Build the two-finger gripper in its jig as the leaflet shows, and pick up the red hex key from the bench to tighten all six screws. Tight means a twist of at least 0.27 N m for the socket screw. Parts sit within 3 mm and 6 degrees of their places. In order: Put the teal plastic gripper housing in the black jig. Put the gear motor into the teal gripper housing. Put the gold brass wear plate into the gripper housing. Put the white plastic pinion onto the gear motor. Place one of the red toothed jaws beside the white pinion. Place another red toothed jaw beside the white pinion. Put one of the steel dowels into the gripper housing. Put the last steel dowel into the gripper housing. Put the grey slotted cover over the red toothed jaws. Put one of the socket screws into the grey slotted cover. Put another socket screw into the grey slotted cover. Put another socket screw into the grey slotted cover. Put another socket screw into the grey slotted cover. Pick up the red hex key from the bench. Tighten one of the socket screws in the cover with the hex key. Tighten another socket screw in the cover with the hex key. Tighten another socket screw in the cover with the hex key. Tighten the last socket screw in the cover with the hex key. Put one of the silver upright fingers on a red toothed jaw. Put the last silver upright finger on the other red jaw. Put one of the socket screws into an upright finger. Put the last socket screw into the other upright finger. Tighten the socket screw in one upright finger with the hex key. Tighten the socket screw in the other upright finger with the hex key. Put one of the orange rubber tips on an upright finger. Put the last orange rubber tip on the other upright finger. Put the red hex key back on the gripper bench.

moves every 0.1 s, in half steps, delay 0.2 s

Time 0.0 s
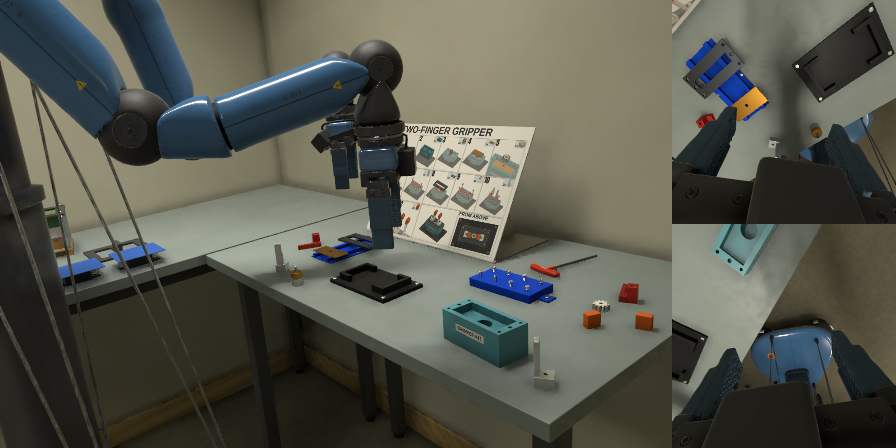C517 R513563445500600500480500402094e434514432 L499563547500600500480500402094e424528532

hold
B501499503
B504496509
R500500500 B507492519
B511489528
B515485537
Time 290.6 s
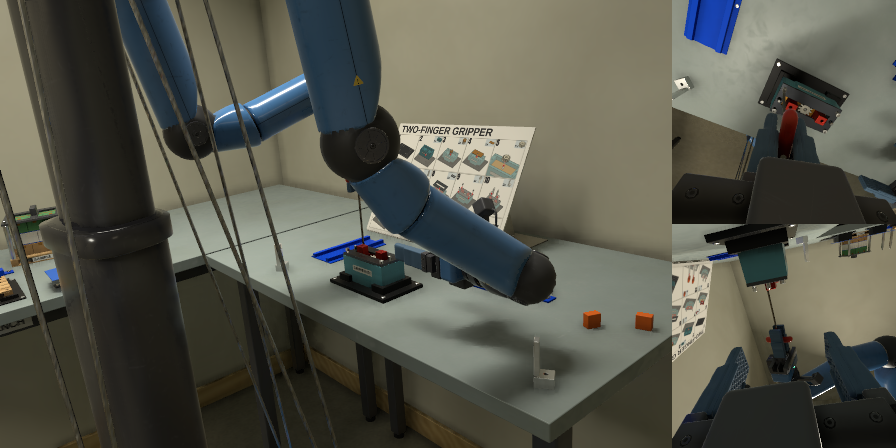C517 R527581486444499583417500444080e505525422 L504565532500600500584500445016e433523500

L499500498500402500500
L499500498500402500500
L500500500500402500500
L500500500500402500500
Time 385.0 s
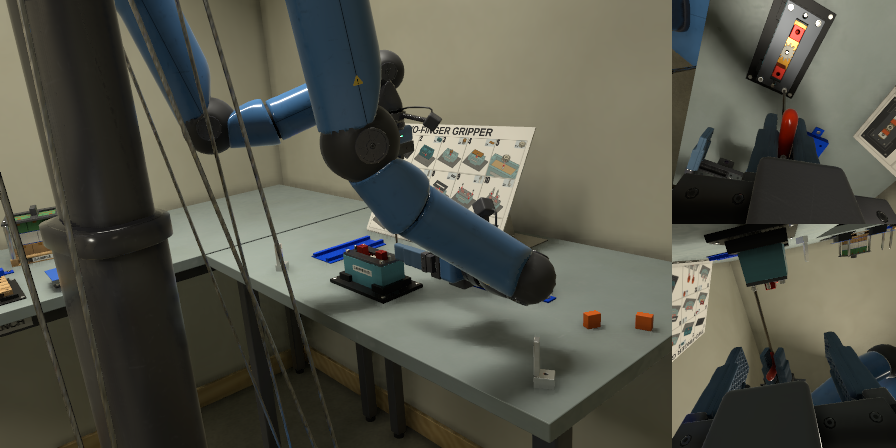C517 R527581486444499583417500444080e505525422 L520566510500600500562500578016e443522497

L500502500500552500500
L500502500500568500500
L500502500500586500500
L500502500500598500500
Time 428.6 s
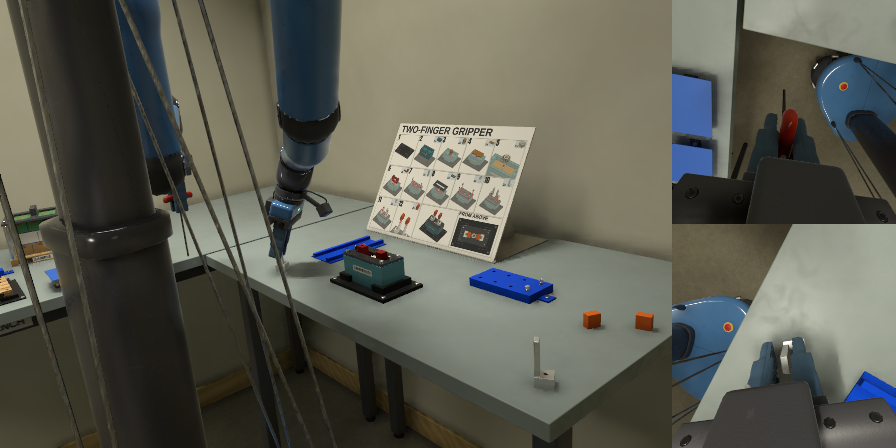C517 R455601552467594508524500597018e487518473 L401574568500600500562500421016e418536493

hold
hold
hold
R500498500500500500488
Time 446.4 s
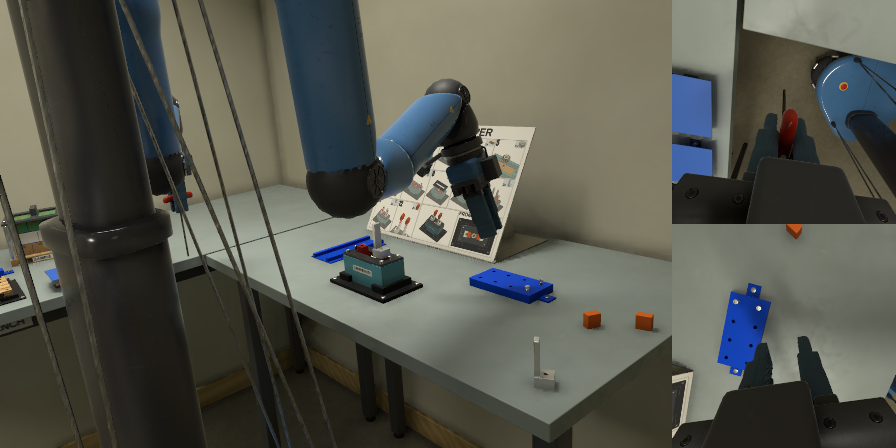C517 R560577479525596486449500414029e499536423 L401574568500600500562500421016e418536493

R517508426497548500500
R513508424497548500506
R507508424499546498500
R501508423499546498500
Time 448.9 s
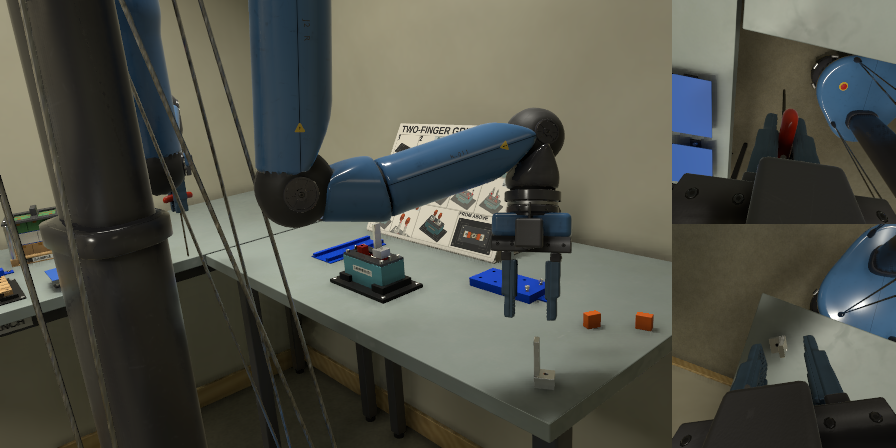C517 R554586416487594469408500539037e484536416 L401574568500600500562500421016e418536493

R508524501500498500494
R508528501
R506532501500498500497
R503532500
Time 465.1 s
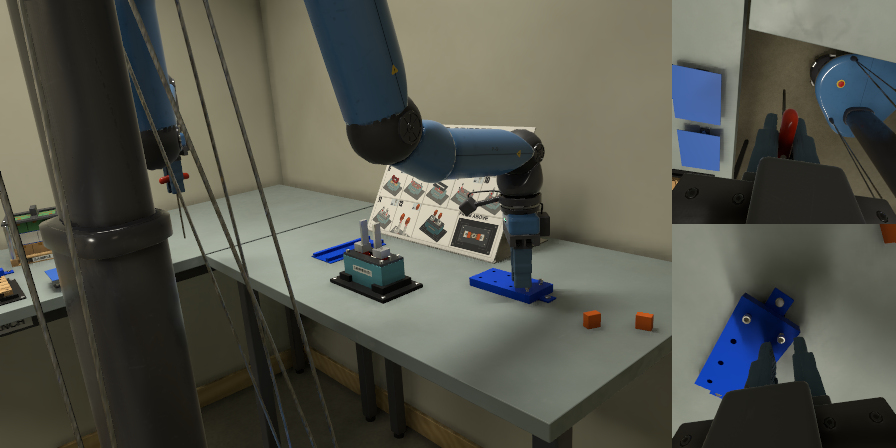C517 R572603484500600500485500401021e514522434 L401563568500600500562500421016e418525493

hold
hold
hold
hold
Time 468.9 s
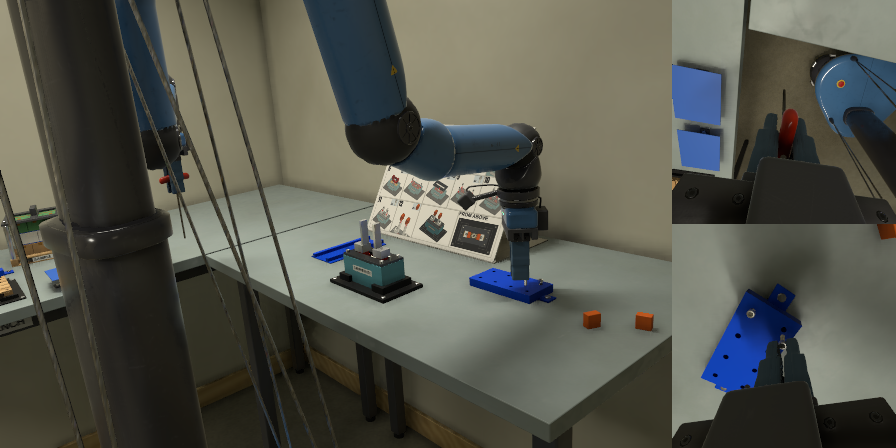C517 R571600485500600500482500402007e513523434 L401563568500600500562500421016e418525493

R458460540500522500500
R449460548500526500500
R444464552501526502500
R441470554501526502500
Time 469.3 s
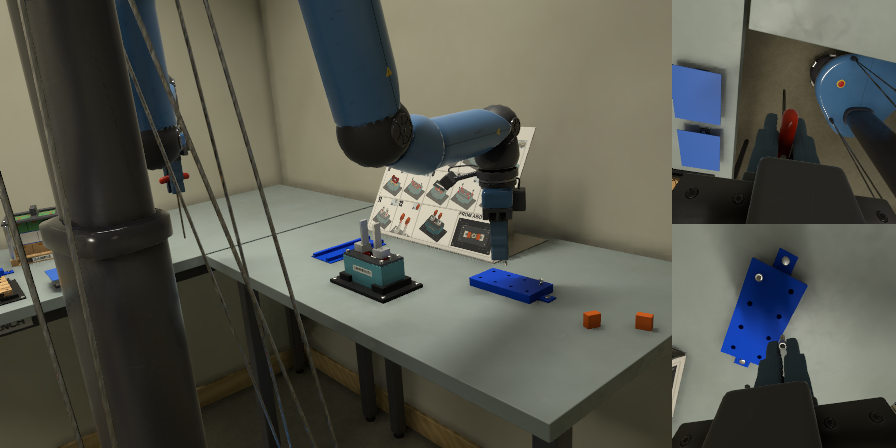C517 R563591493500600500468500405007e510523434 L401563568500600500562500421016e418525493

R440474556500526503500
R438476557500526503500
R438482557500526500500
R438488557500524500500
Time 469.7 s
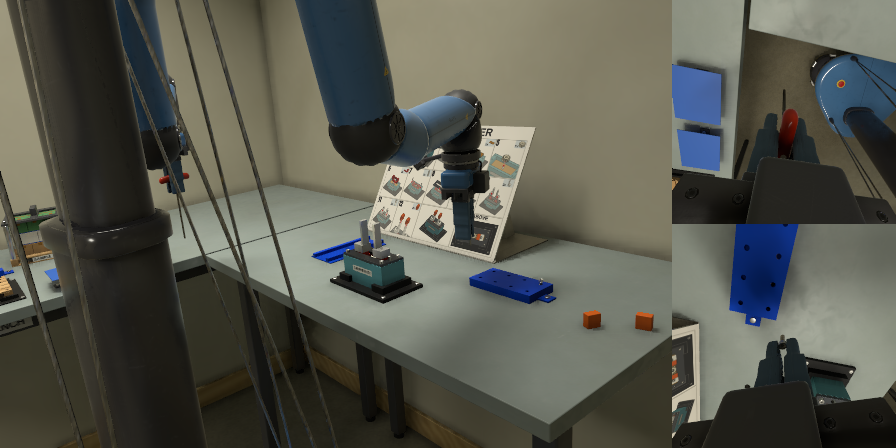C517 R550585505500600500449500414007e508523437 L401563568500600500562500421016e418525493

R436492558501522502500
R436496561501522502500
R438496562500522500500
R439496561500522500500
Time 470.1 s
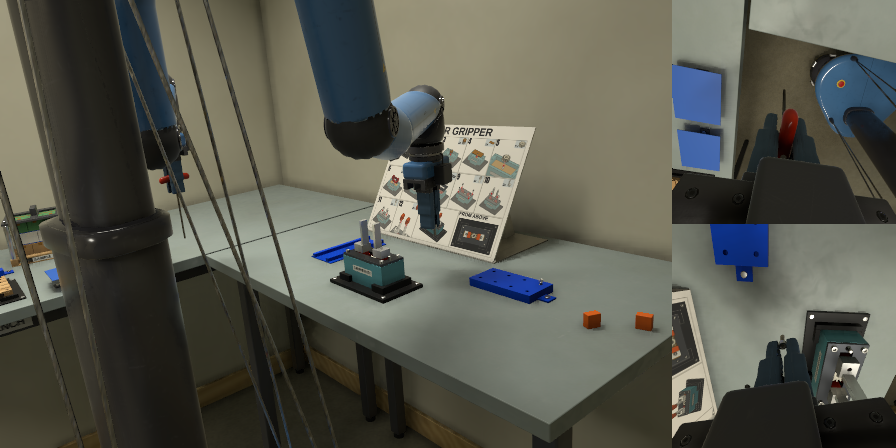C517 R536582518500600500434500425007e506521443 L401563568500600500561500421016e418525493

R438496554501522502500
R436498545501520502500
R436498530503514500500
R438498516502506499500
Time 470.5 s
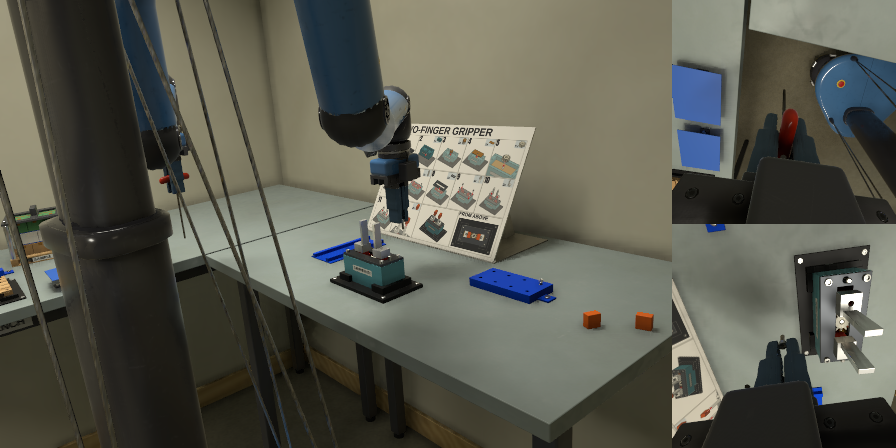C517 R520582532500600500421500438007e504518454 L401563568500600500562500421016e418525493

R442500499500502500500
R446502488
R455506480
R466508478
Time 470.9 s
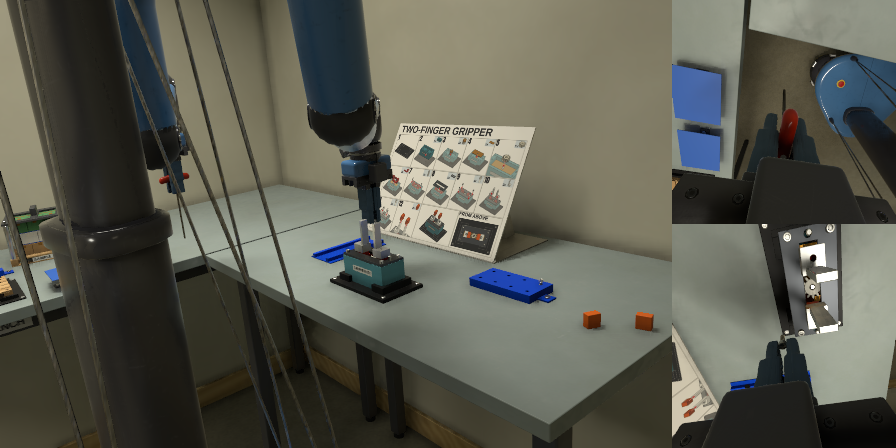C517 R507582533500600500419500441007e499518453 L401563568500600500561500421016e418525493

R481508480
R491508479
R496508483
R499506490
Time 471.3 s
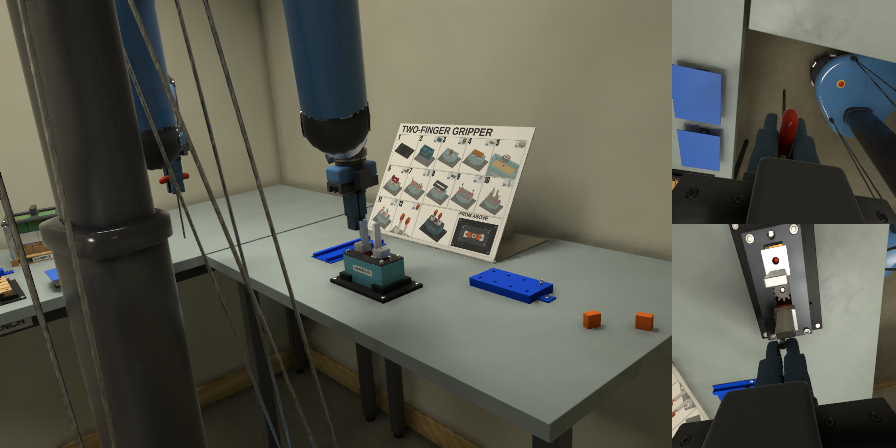C517 R502584528500600500419500441007e498520448 L401563568500600500562500421016e418525493

R501506494
R502504496
hold
hold
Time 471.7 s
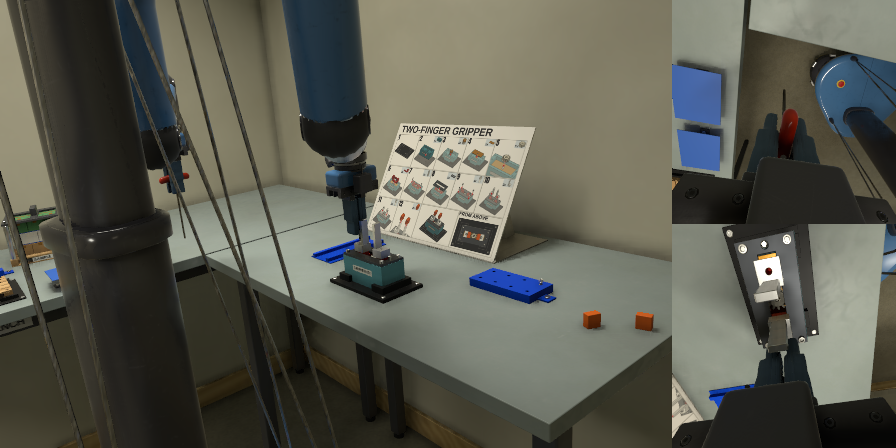C517 R502585527500600500419500441007e498521447 L401563568500600500562500421016e418525493

hold
R500500500
hold
R502502499
hold
R502502499
R500504500
R500504500
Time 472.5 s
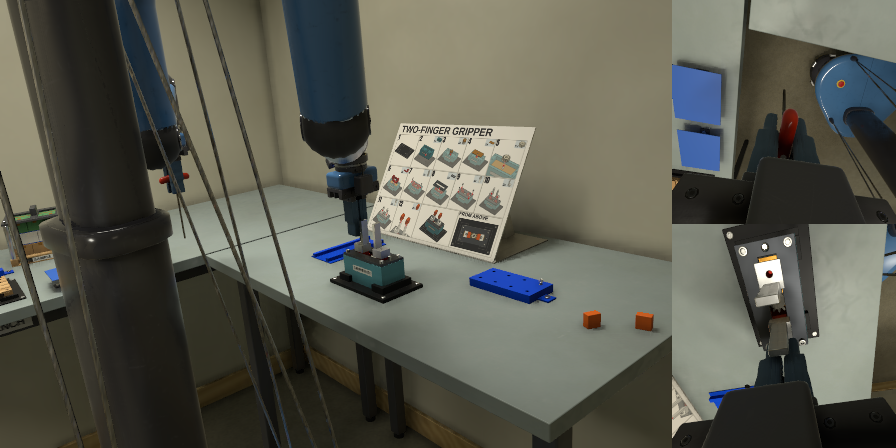C517 R502586526500600500419500441007e498521447 L401563568500600500562500421016e418525493

R500504500
hold
R500502500
R500502500
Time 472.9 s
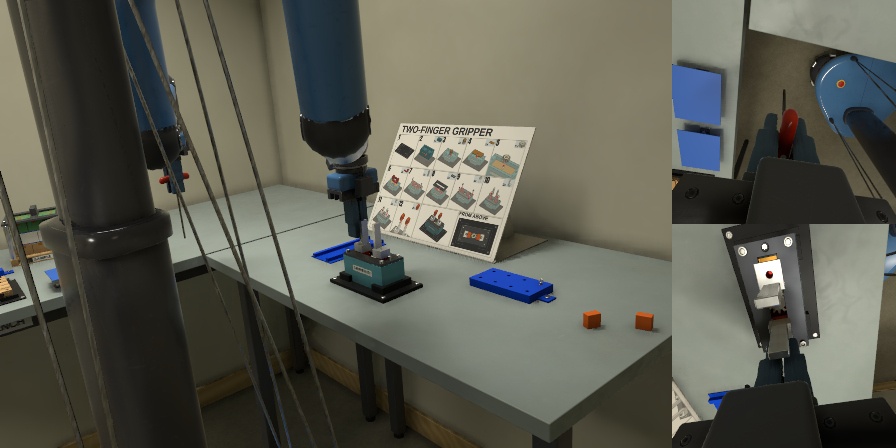C517 R502587526500600500419500441007e498521447 L401563568500600500562500421016e418525493

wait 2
R500500500
R499502498
R499504498
R500504500
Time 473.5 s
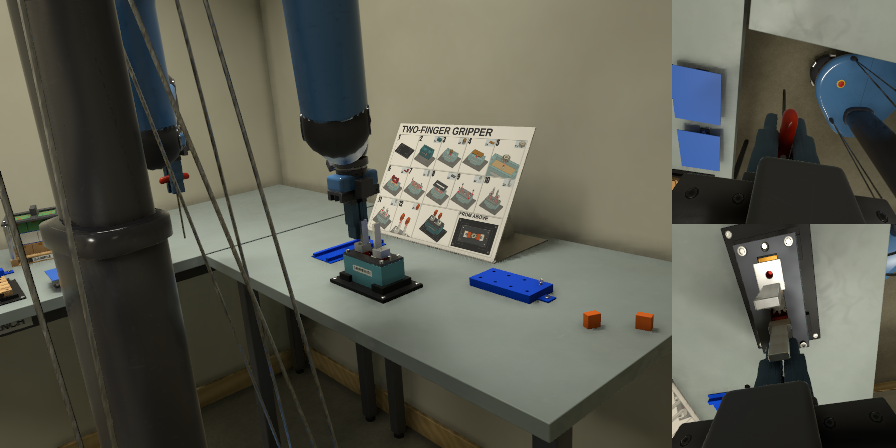C517 R502587527500600500419500441007e498521447 L401563568500600500562500421016e418525493

R500504500
R500504500
R499504498
R500504500
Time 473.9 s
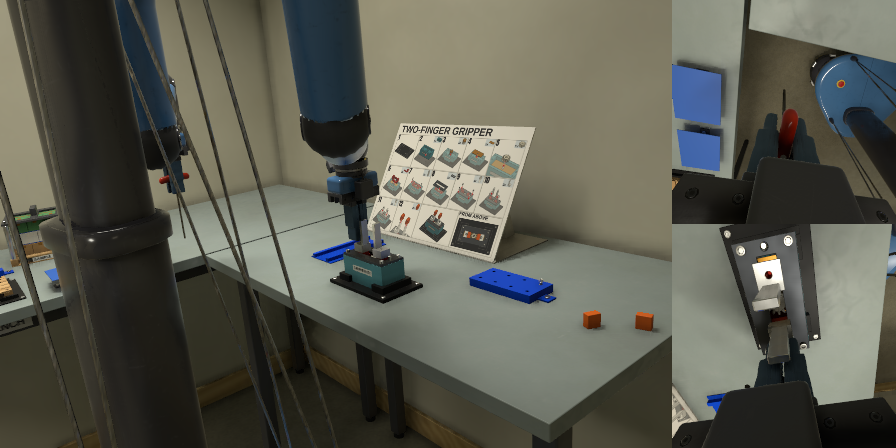C517 R502588526500600500419500441007e498521447 L401563568500600500562500421016e418525493

hold
hold
hold
R500498500500500500514
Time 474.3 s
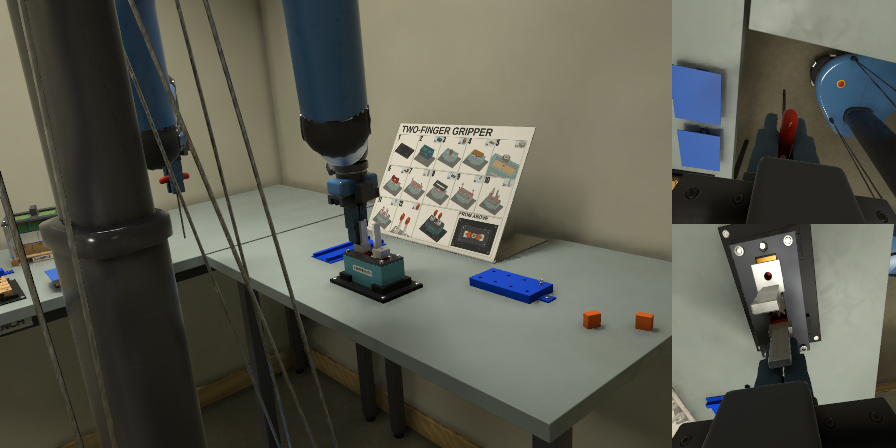C517 R502589526500600500419500441007e498521447 L401563568500600500562500421016e418525493

R499498498500500500507
hold
hold
hold
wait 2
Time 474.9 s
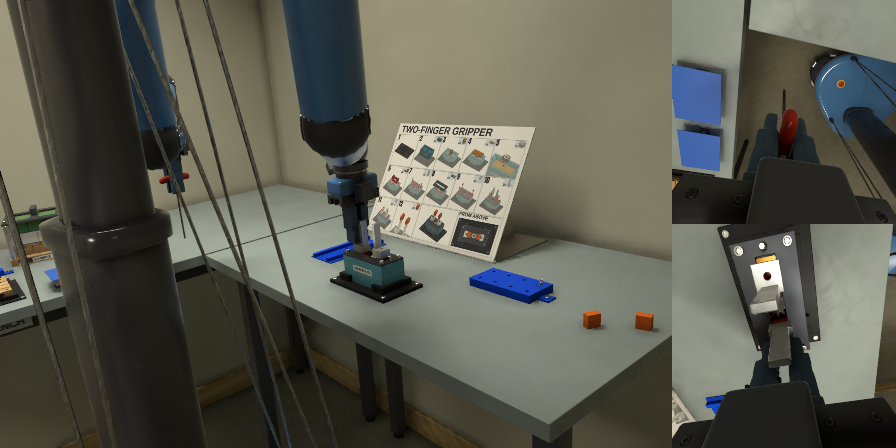C517 R502589526500600500419500441014e498521447 L401563568500600500562500421016e418525493

hold
R500498500
R501496502
R500492503
R498488504
R499486508
R503484513500500500505
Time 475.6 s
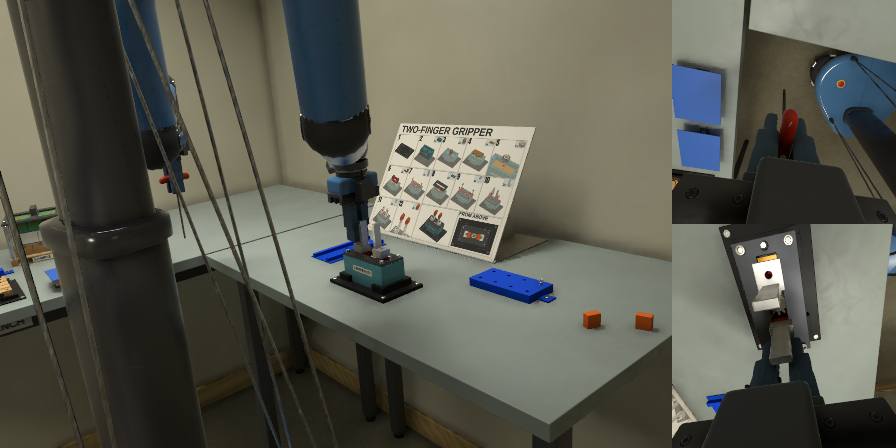C517 R502588527500600500419500441014e498521447 L401563568500600500562500421016e418525493

R508484516
R515486521
R529486523500496500500
R541488521500492500497
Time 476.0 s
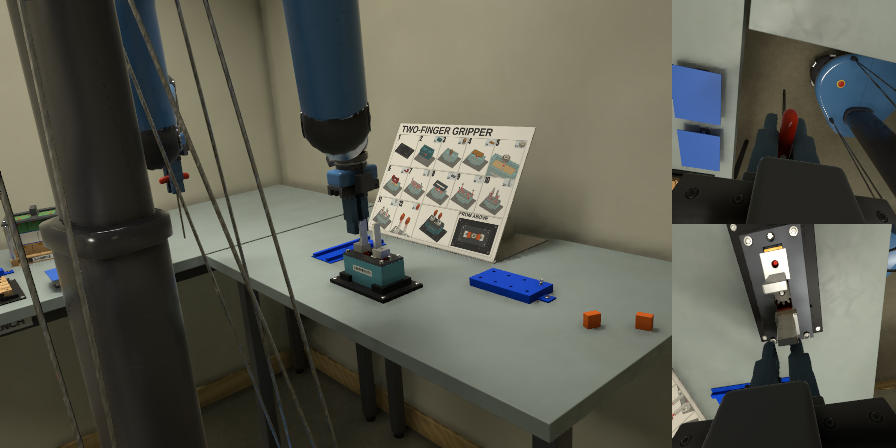C517 R503584530500600501419500441014e498519451 L401563568500600500562500421016e418525493

R549492519500490500500
R557494512500488500500
R559496503500482500507
R558500488500476500500
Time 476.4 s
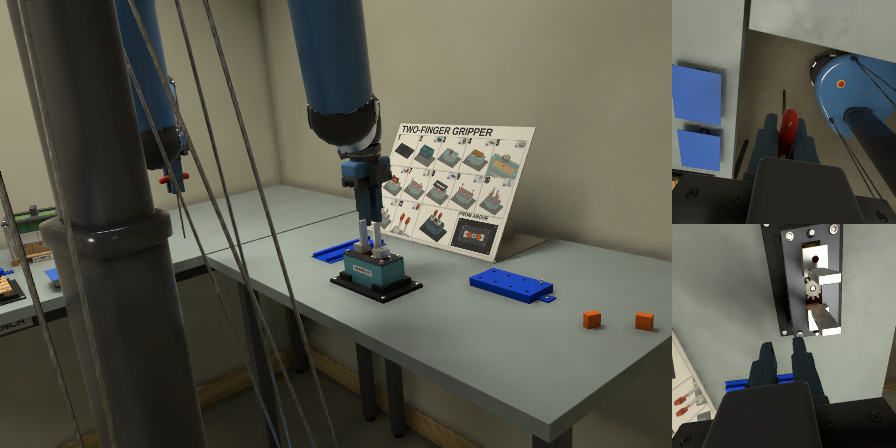C517 R511582534500600500423500437019e501518455 L401563568500600500562500421016e418525493

R556500477502470499500
R554502468502466499500
R553504461499466498500
R552502459499466498500
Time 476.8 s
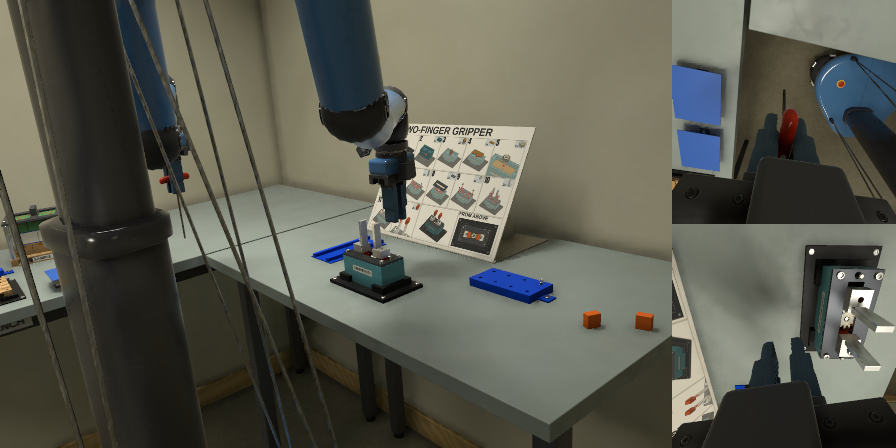C517 R524582532499600501435500424016e505518455 L401563568500600500562500421016e418525493

R552504459500464500500
R553504461500464500500
R552504459500464500500
R550506461500464500500
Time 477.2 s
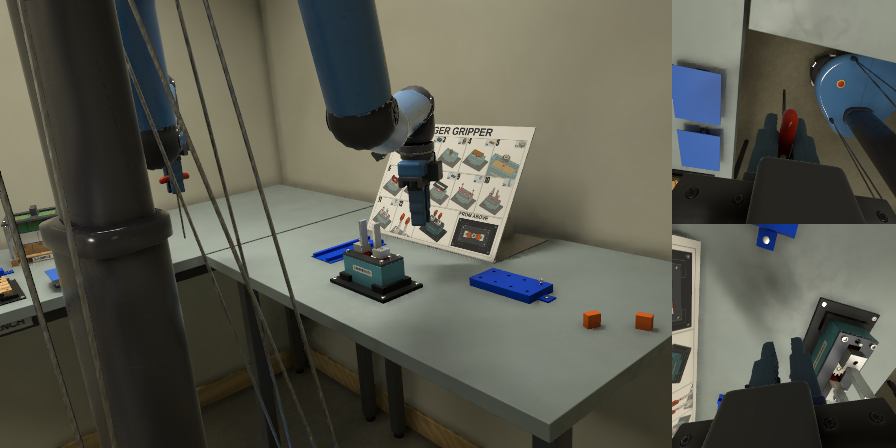C517 R536583524499600501458500409016e508520449 L401563568500600500562500421016e418525493

R549508462499464498500
R547510463499466498500
R546512464500466500500
R543514467500464500500
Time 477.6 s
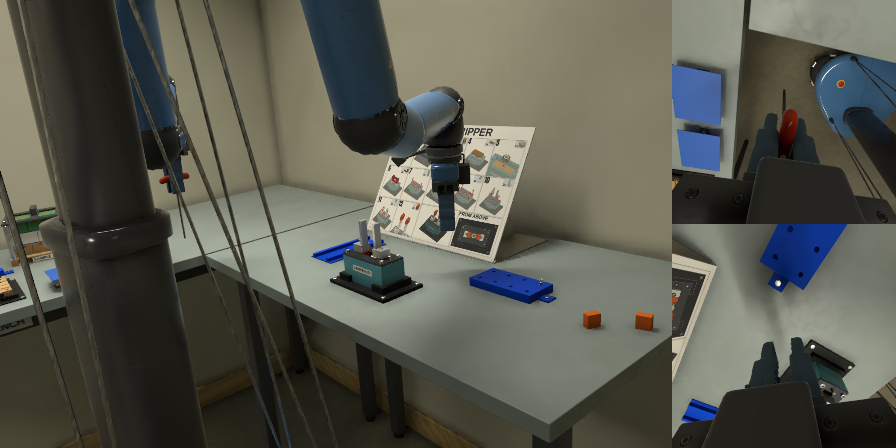C517 R547584515499600500485500401016e510521444 L401563568500600500562500421016e418525493

R541516468499464498500
R541516468499464498504
R540516467500464500500
R540518467500464500500
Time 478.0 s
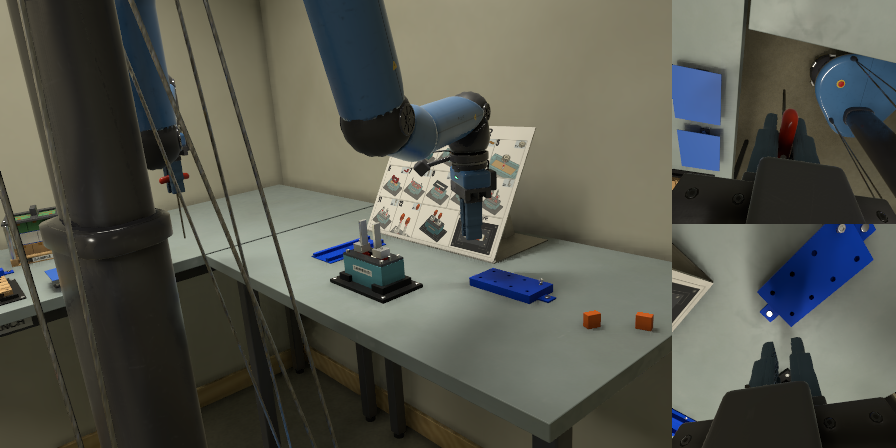C517 R558588506499600500516500401016e513521441 L401563568500600500562500421016e418525493

R541518468500464500497
R541516471502466499500
R538518471500466497500
R537520469499466498500
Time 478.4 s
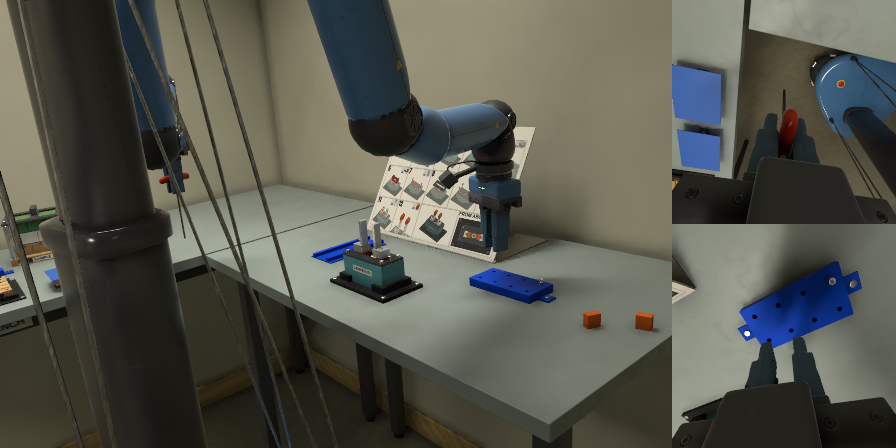C517 R567592499499600500542501409020e515521440 L401563568500600500562500421016e418525493

R535522471500478500500
R531524472
R528524477
R523520481499500498504
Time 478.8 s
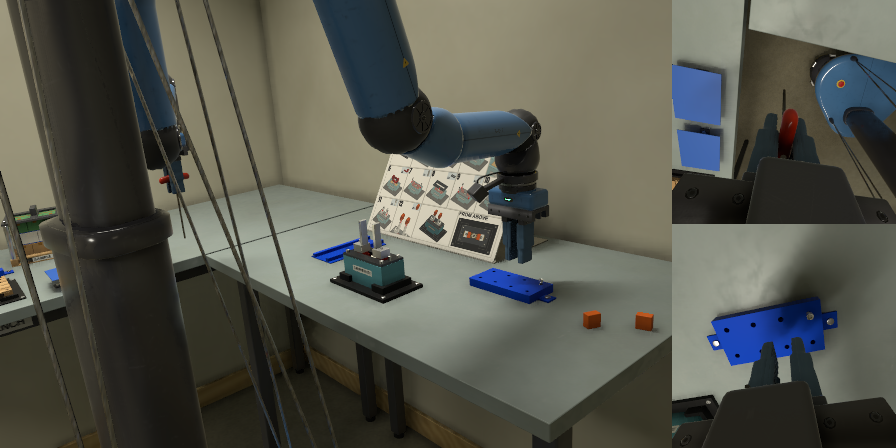C517 R575597493499600500559501419017e519520440 L401563568500600500562500421016e418525493

R516514484
R511510491
R506504495500500500497
hold
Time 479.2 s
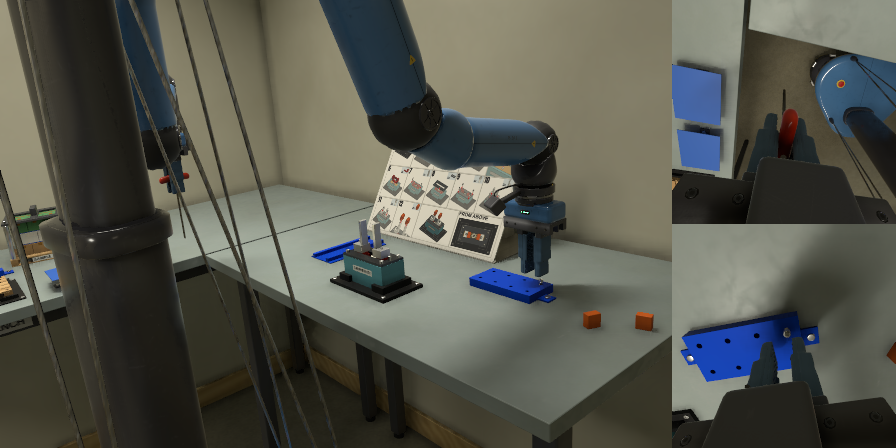C517 R580601489500600500559500419021e521519440 L401563568500600500562500421016e418525493

hold
hold
hold
hold
